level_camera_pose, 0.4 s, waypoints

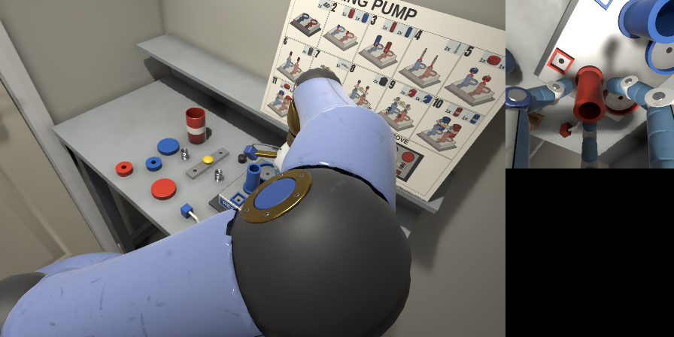R 117 487 384, 0 100 0, 56 0 83, 43, tips 0 -29 146, 26 15 146, -26 15 146. Base. Camera 589, 6 73 68, 100 -8 0
R529622346500600500556500583043t500500500i500500500m500500500 B500500500

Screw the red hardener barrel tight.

R529622346500600500472500596043m499500500
